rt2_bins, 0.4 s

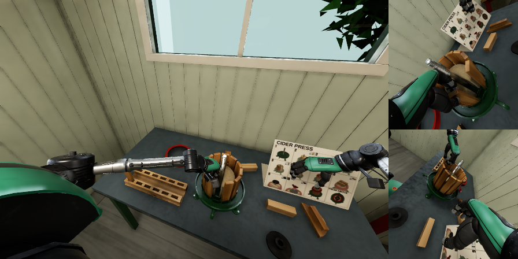R 563 -265 271, 0 0 -100, 13 99 0, 65, tips 15 6 124, 21 87 126, 4 87 126, -13 87 122, -27 89 109. L 449 110 230, 5 4 -100, -88 47 -2, 12, tips 15 -32 125, 24 -58 126, 7 -59 126, -10 -43 56, -22 -42 51. Base. Camera 82 35 771, 75 32 -58, 39 -92 0

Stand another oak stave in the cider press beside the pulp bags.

0 128 128 128 128 128 128 83 128 128 128 128 128 128 128 128 128 128 128 128 128 128 128 128 128 128 128 128 128 171 128 137 128 128 118 128 128 118 128 128 129 131 127 128 130 128 128 128
